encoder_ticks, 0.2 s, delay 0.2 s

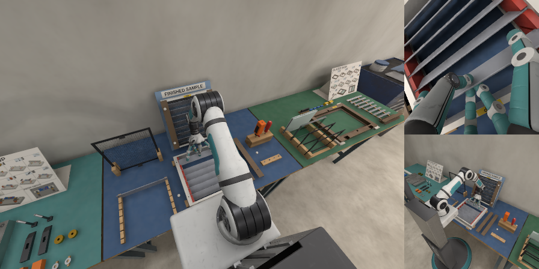R joints 6 62 81 0 69 -4, 526 -48 62, -54 5 -84, 84 -2 -54, 0, tips 0 -8 146, 89 -29 145, 4 5 149, -7 5 146, -89 -29 145. Torso joints 830. Base. Camera 15 156 922, 59 -26 -77, -40 -92 0
2116,2756,2974,2047,2833,2004,0,0,-8,146,89,-29,145,4,5,149,-7,5,146,-89,-29,145,830,0,0,2048

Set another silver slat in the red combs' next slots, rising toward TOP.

2114,2764,2976,2045,2832,2009,11,-3,10,134,89,-29,145,-12,-21,127,2,-6,137,-89,-29,145,830,0,0,2048
